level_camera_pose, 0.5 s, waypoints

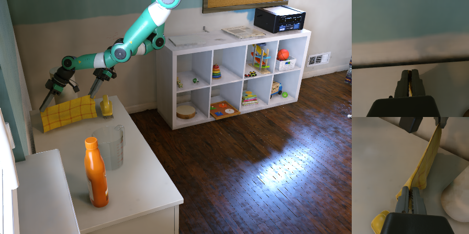R -401 748 1491, -42 68 -59, -81 0 58, 5. L -589 746 1356, -57 78 -26, -42 0 91, 4. Base. Camera 1343, 0 50 87, 100 0 0
R400687623458568441419500558005 L353687589443578474458500591004 B500500500

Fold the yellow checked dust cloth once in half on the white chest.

R418698597466581452418500558000 L370697563448582476458500591004
